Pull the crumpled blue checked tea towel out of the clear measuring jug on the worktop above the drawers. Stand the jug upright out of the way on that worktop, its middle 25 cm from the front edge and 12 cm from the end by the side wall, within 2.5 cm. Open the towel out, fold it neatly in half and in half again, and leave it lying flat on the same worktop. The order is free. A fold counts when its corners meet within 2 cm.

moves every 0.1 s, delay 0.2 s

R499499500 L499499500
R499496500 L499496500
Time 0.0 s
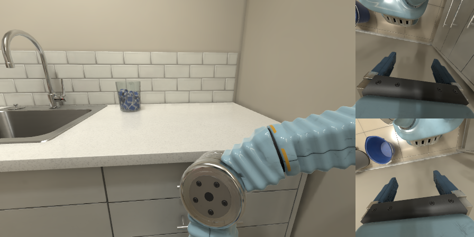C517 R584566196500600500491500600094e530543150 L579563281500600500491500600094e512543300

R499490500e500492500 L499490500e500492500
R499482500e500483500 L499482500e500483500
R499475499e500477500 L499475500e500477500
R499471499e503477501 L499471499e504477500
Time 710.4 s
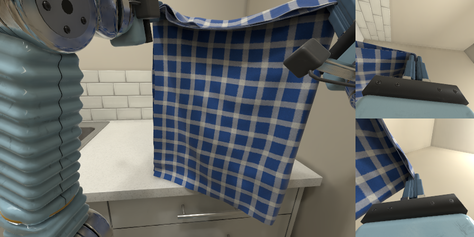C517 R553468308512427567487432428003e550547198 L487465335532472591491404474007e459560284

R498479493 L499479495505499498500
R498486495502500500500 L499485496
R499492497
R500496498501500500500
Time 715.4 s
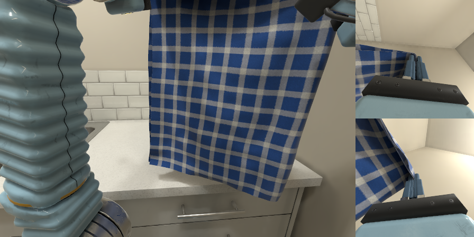C517 R553458306512424564486435425003e548548202 L486456333531466589489406468007e465555283

R498503495 L499506497
R498505494500498500500 L499508497
R498507494499498500500 L500510498
R498509495 L500511498
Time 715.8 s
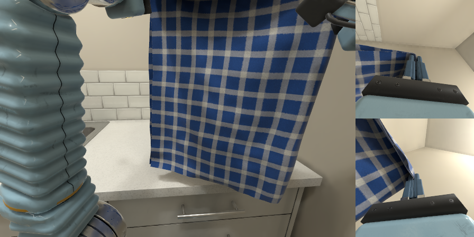C517 R552460304512423563487436425003e549547199 L486458333531466589489406468007e462558283

R498512497498499500500 L500511499499500500500
R499514499497499500500 L500512502498500501500e492508505
R500514501496500501500 L501512504497500501500
R500514506496500501500 L502512509497501501500
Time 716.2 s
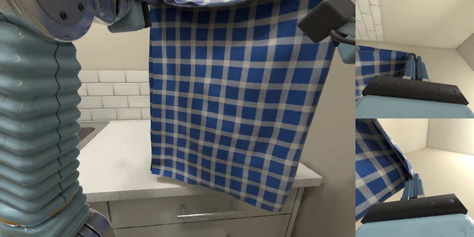C517 R551465303510425565488434426003e550546194 L486463332530466589489406468007e457562284

R499512509496500501500 L502511513
R500510512 L504510517498501501500
R500508514498499500500 L504510521498502501500
R501507516498499500500 L504510523498502501500
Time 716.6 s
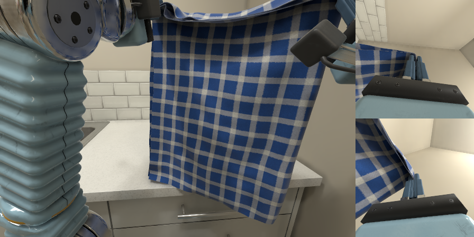C517 R551471306511429569489430430003e550546194 L487469337532470590490405472007e454565287

R501507517498499500500 L504511524498502501500
R501506516498500500500 L504510523498502501500
R501507516498500500500 L504510524498502501500
R500506516498500501500 L504510524498501501500
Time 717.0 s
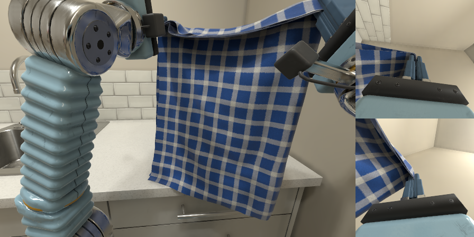C517 R551474313510431572490428432003e551548199 L489474347534473590490404475007e453568292

R500507517498499501500 L504510524498501501500e500506516
R501505515498499500500 L504508521498502500500
R501505512498500500500 L504507518
R501503508 L502505512499501500500
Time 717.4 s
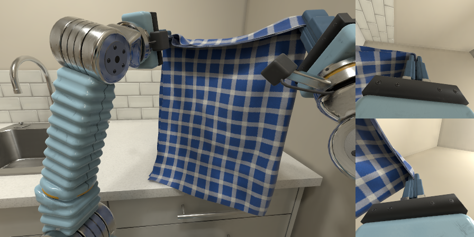C517 R552477320511433574491426434003e551550205 L490478357537476590491403478007e453570298

R500501504 L501503508
R500500502
hold
R500499499
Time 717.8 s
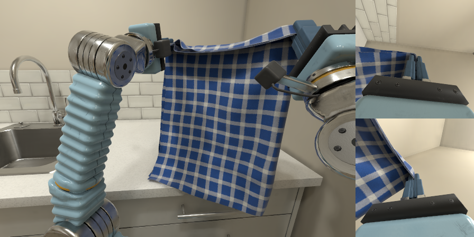C517 R552479324511434575491425435003e550551208 L491480362538477590491403479007e453571300

hold
hold
hold
hold
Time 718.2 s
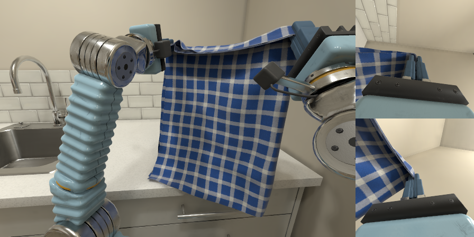C517 R552479324511434575491425435003e550551208 L491480362538477590491403479007e453571300

hold
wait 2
L500499499500500501500e498497487
Le496494472
Le496492464
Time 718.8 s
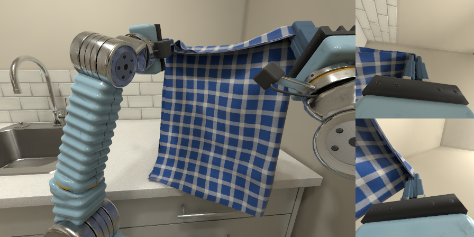C517 R552479324511434575491425435003e550551208 L492480362538477590491403479007e453570298

Le499491464
Le503490464
Le506489466
Le509489468
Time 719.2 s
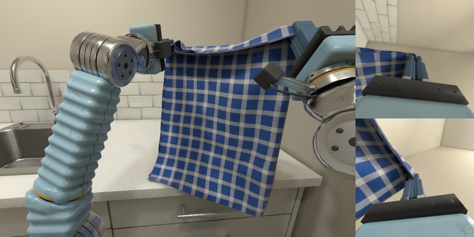C517 R552479324511434575491425435003e550551208 L492481362538478590491403479007e452567283

Le511488471
Le512489474
hold
hold
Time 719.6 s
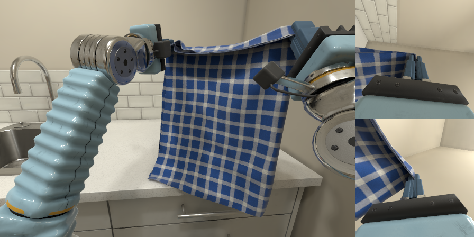C517 R552479324511434575491425435003e550551208 L491480363538478590491403479007e456562271

hold
hold
L500498498
hold
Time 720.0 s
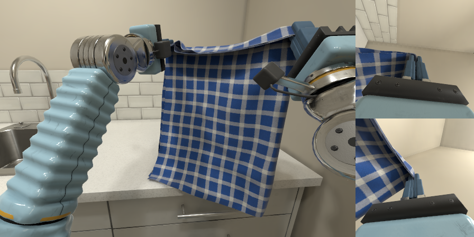C517 R552479324511434575491425435003e550551208 L491481362538478590491403479007e457562270

hold
R501501501499500500500 L501500501
R502504504 L503503505499501500500
R505508508498500500500 L506507510497502501500
R507511512497500501500 L508511513496503501500
R509514515496501501500 L510515517495503502500
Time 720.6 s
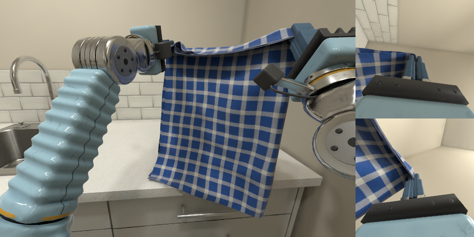C517 R552480326511435575491424436003e551552209 L492482364539479590491402480007e457562272

R510517518496501501500 L511517521495503502500
R511520520496501501500 L513518523495504503500
R512520521496501501500 L513519523495504503500
R511520521495502500500 L512519522494504503500
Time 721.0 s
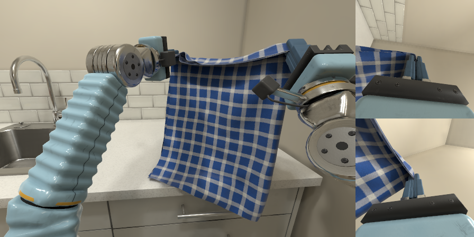C517 R556487332512439579491420440003e552554213 L496488372543486589493401487007e456562277

R511520520495502500500 L512519521494504503500
R510521519495501501500 L512520521494504503500
R511522518495501502500 L512520520495504503500
R511521517495501501500 L512521518495504503500
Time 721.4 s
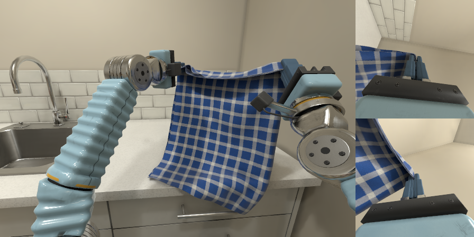C517 R560496341514445582490417446003e552558219 L501497381549495587497400495007e456562284

R511522516495502501500 L511522517494504503500
R511522516495502501500 L511522517494504504500
R510522516496502501500 L510521517495503504500
R510522516495502501500 L511521517495503504500
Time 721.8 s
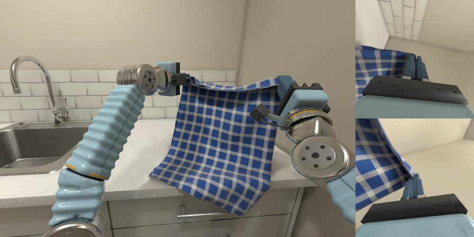C517 R565505349517451585491413452003e552562224 L506506389554504584501400504007e457563290

R510522516495502501500 L511521516495504503500
R509519514496501501500 L510519514495504503500
R508517512497501501500 L508516512496503503500
R506511507498501500500 L506510508497502502500
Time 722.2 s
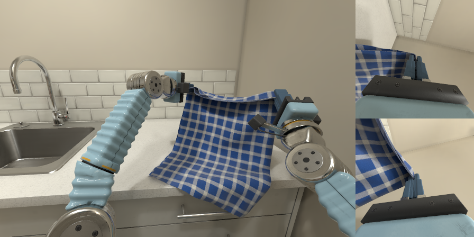C517 R569514355520457588491410458003e552566229 L511515396558512581507401510007e458565296

R503507504498501500500 L503506505498501501500
hold
R500500499 L500500500
L499499499
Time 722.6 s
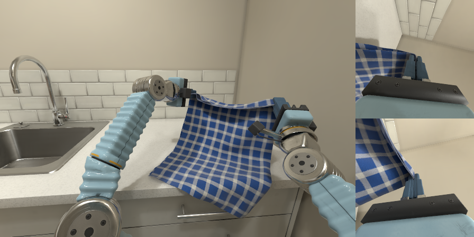C517 R571519359521460589491409461003e551567231 L513520399560517579510401514007e458565299

hold
hold
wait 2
R498494497501499500500 L499492499502499499500
R496488496503499499500 L499486499503499498500
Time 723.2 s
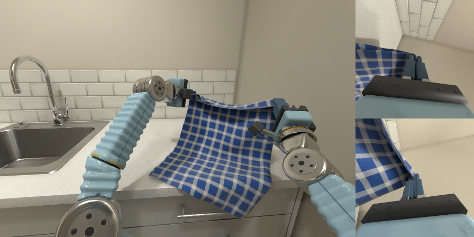C517 R571519359521460589491408461003e552567230 L513520400559517579510401514007e458565299

R494481493505499499500 L498478499505499497500
R492477492506499499500 L498473499506498496500
R491474491507499499500 L498470499507498495500
R491474491507499498500 L498469499508498494500
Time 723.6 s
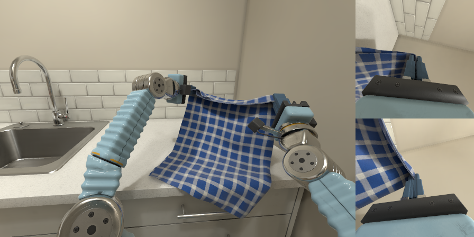C517 R569513357519455587491411456003e551568231 L512513400558510581506401508007e460564299

R490474491507499498500 L497469499508497494500
R490474491507499499500 L497470499508497495500
R491475491506499499500 L497471499507498496500
R492478492506499499500 L497474500507498496500
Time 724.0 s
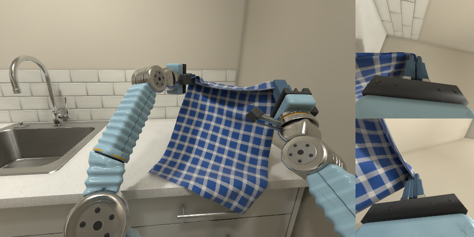C517 R566503354517446583489416447003e549569233 L511501400556498583498400498007e462562300

R495485494 L499483499
R497495497 L500494499
R501506501499500500500 L500507501498501501500
R504515503496501500500 L501518502496501502500
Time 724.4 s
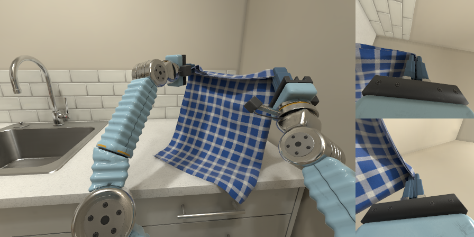C517 R563497352516442580489418443003e546571236 L511495400554491583495400492007e464561301

R505521506495501501500 L503525503494502504500
R505523507494501501500 L503527503493502505500
R506523507494501501500 L503528504492502505500
R506523507494501501500 L502528504493502505500
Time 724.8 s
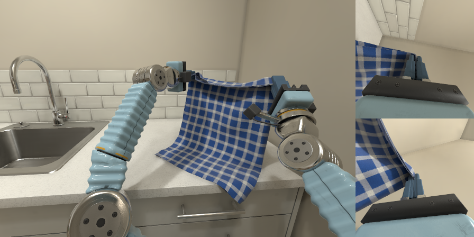C517 R565505355517447583490415448003e549569233 L512504401557500582500400500007e462562301

R506523507494501502500 L502528503493503505500
R505523507494501501500 L502527503493503505500
R504518505495501501500 L503522502494502504500
R504513503496501501500 L502516501495501503500
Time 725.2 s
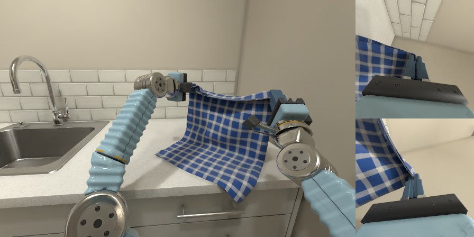C517 R568515358519454587490411456003e551568232 L513516403559512580507401510007e460564302

R502506501 L501508500
L500502499499500501500
L499499499500500501500
L499498499
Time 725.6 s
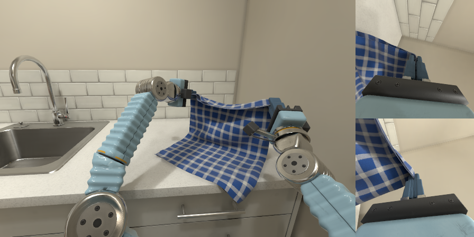C517 R569519360520458588491409459003e551568232 L514521404559517579509401514007e460565302

hold
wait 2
R499499498
hold
R499498498
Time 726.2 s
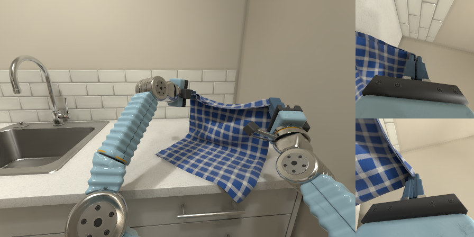C517 R569519360520458588491409459003e551568231 L513521404559517579510401514007e460565302

hold
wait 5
R498501496 L498501496
R495503493499500500500 L495503493499501501500
R490507487498501500500e498483482 L491507489498501502500
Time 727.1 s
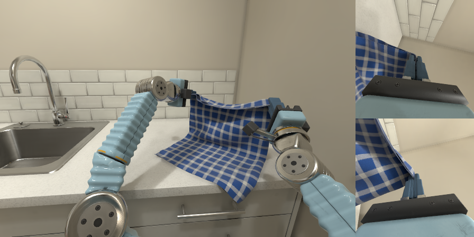C517 R568519359520458588491409459003e551567231 L513521404559517579510401514007e459565302

R486511483498501501500 L488511486497501502500
R485513480498502501500 L485513483496501503500
R485514480497502501500 L484515482496502503500
R485516479497502501500 L484516481495502504500
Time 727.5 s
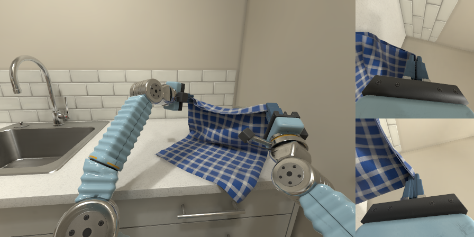C517 R563523353522460589491408461003e551560222 L509526399560522577513402517007e456567298

R484517479497502501500 L484518482495502504500
R484520479497502501500 L485520482494502505500
R483522480496502500500 L485521483493502505500
R484523481496501501500 L486522483493502506500
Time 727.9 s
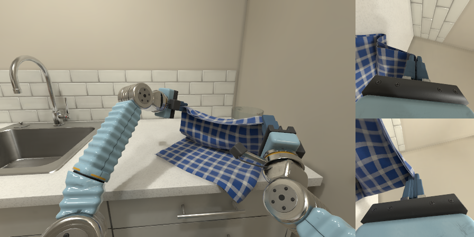C517 R557531345525463590491407465003e550553212 L502533392560530574519405523007e451571293

R484523481496501501500 L485523483493502506500
R485523481497502501500 L486523483493502506500
R485524482497502501500 L486522484494502505500
R487523484497502501500 L489521487495502504500
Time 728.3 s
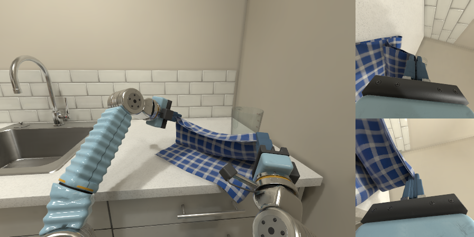C517 R551541338527468591491405469003e547549206 L496543386559542569527409532007e447573289

R489523487497502501500 L490520488496502504500
R490522487496502501500 L491519489496502504500e495505490
R491522488 L491518489496501503500
R492521489497501501500 L492518490497501503500
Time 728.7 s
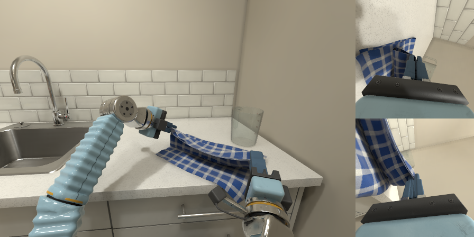C517 R546551332530472591491404474003e545547202 L492552381559549565533413536007e444577285

R493520491498502501500 L492517491497501502500
R494516492498502501500 L494514493498501502500
R495514494 L496511495498501502500
R497513495 L497510496
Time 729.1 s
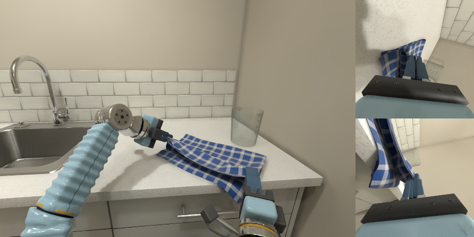C517 R543559328532476592492403477003e544547202 L489559378558553562536415539007e442579281

R497512496500501500500 L498509497498500501500
R498508497 L498506497
R499504498 L499503498499500501500
R500502498
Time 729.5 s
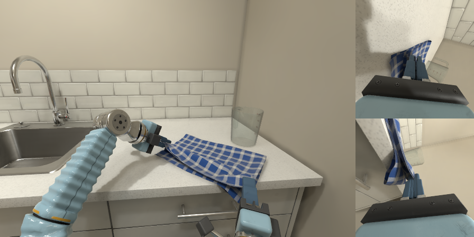C517 R541564327533476591492403477003e544547203 L488563377557555561537417541007e441581280

L500499499
hold
hold
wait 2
R501499500
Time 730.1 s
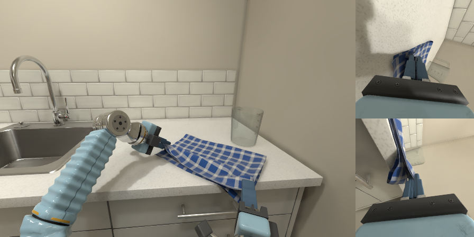C517 R541565326533476591492403477003e544547203 L488564376557556560538417541007e441581280

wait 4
Le502496496
Le507487489
Le512480483
Le515478482
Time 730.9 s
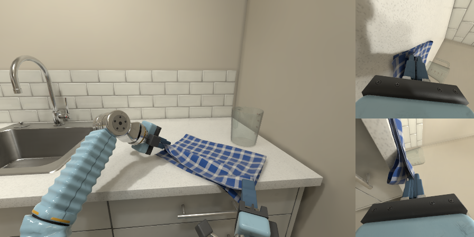C517 R541565327533476591492403477003e544547203 L488564376557556560538417541007e442579278

Le512484488
hold
hold
hold
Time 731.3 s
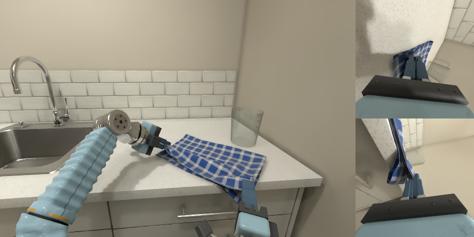C517 R541565327533476591492403477003e544547203 L488564376557556560538417541007e446573273

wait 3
R502494501 L501495500501500500500
R504489503501499500500 L503490502502499499500
R507480506502499500500 L505482505502499498500
R509473509502498499500 L507476507503499497500
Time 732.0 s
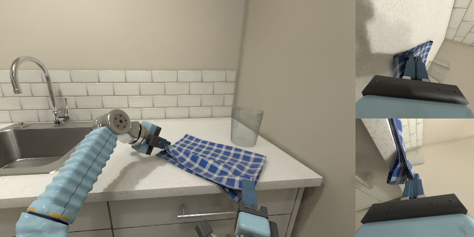C517 R542564327533476591492403477003e544547203 L488563377557555561537417540007e447572273

R509468511503498499500 L508472509504499497500
R510465511503497499500 L509470509505498497500
R511465512503497499500 L510469511505498496500
R513466513503498499500 L511469511505498496500
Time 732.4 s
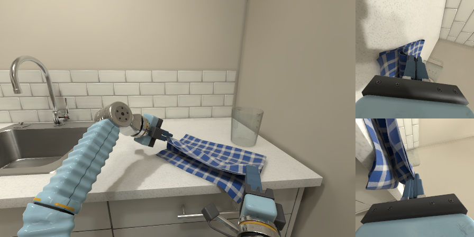C517 R545554331531472591491404474003e545547203 L490554380558550564534414537007e449569277

R514467516504498499500 L513469514506498495500
R516468517504498499500 L515470516507498495500
R517469518503498499500 L516470517508498494500
R518469519503498499500 L517470518508498494500
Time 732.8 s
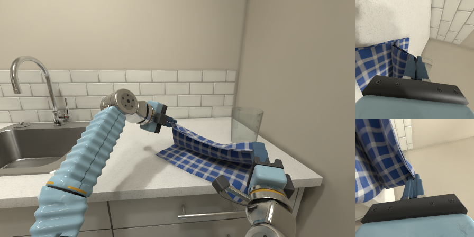C517 R550541338527468591491405469003e548550207 L495542385559542569527409532007e453566283

R517471520504498499500 L517471519507499494500
R517474520504498499500 L517474519507498494500
R516477519503498499500 L518477519506498495500
R516479518503498499500 L517480518506498496500
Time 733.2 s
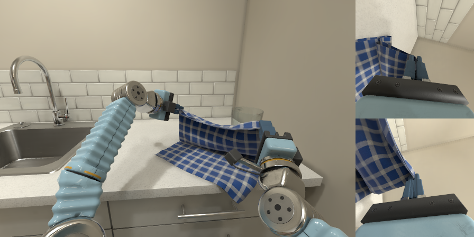C517 R557529346525464590491407465003e550554215 L502531393560531574520405524007e457563289

R517481519503498499500 L517482519505498496500
R516483520503498499500 L517484519505498496500
R514487517503499499500 L516487518504499497500
R511491514503499500500 L514493516503499498500
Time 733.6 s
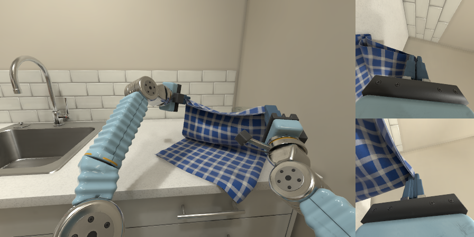C517 R564521354522461589491408462003e551562225 L509524401560522577513402517007e462560295

R508497511 L512499514502499499500
R506502508 L511504513
R505505506 L509507511
R504505504 L508507510
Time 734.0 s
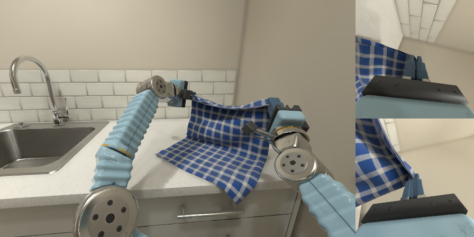C517 R568519360521458588491409459003e550569233 L515522408559518578511402514007e465559300

R503505503 L505506507
R502502501 L503503504
L501501501
hold
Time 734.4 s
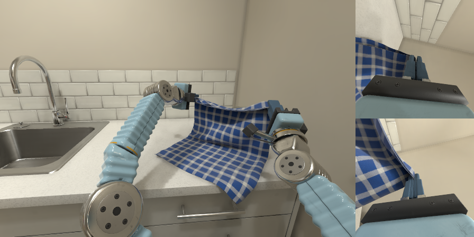C517 R570522362521458588491409459003e551571235 L518526412559518578511402514007e466560301

L500498499
L500498499
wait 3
R498498498
hold
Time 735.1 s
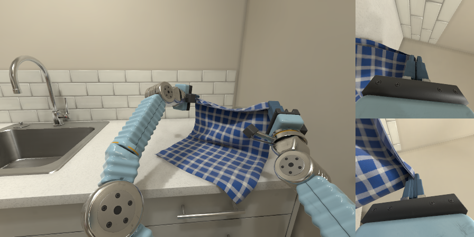C517 R570522363521458588491409459003e551571235 L518526412559518579511402514007e466560302

hold
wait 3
R500500499 L501500501
R500501500499501500500 L503501503
R501503501 L505503506499499501500
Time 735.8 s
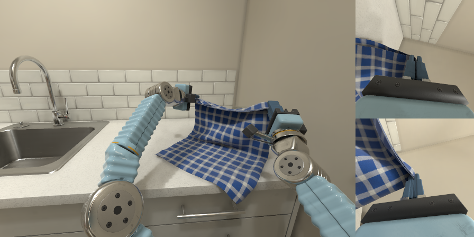C517 R570522362521458588491409459003e551571235 L518526412559518579511402514007e466560302

R501503501498501500500 L506504507498499501500
R502505502498502501500 L507505508498499502500
R501504502497502501500 L506505509498499501500
R501503501 L505504507499499501500
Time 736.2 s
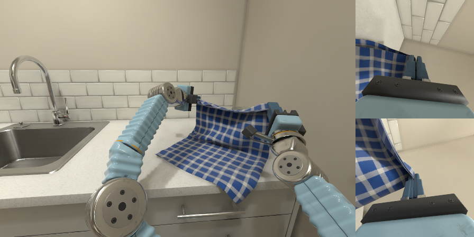C517 R571523363522460589491408461003e549571235 L520528415558520579512402516007e468559304

R501501499499501500500 L504502505499499501500
hold
L500499500
R500499499
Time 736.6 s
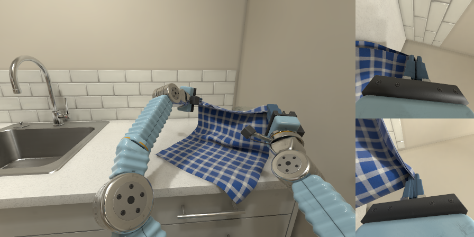C517 R571525364524462590491407464003e548571236 L522530418557522579513403518007e471558306

hold
hold
hold
hold
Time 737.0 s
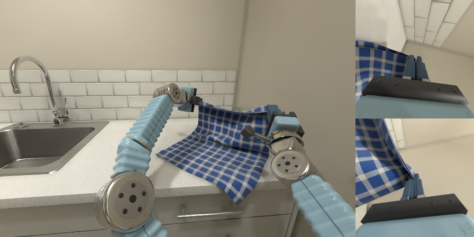C517 R571525364524463590491407464003e548571236 L522530418557523579513403518007e471558306

R498494496 L498492497501500499500
R497490494502499499500 L497486495502500498500
R495483492504498499500 L494478492504499497500
R495480491505498499500 L493473490505499496500
R493477490505498499500 L492469489506499496500
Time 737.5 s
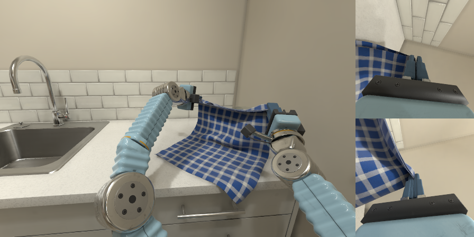C517 R570522363523460589490408462003e548571235 L521526417557519580511402516007e470558305

R493477490505498499500 L492469489506499496500
R493476490505498499500 L491471488506500496500
R493475489506499498500 L490471486506500496500
R492475489506499498500 L489473485506500496500
